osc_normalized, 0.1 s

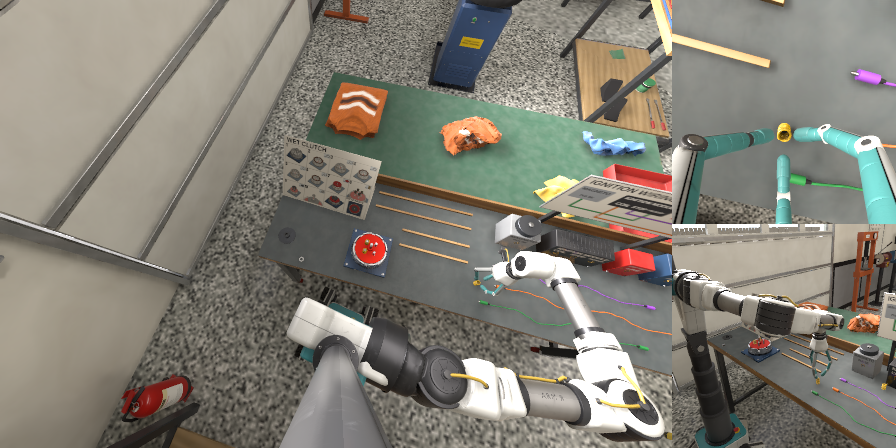R 428 -456 58, 0 0 -100, -13 -99 0, 26, tips 0 -19 200, 17 10 200, -18 10 200. Base. Camera 28 11 1115, 34 16 -93, 41 -91 -1

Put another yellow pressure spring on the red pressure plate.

[-0.005, 0.000, -0.038, 0.000, 0.000, 0.000, 0.70, 0.000, 0.000, 0.000, 0.000, 0.000, 0.000, 0.000, 0.000, 0.000, 0.000, 0.000, 0.000]
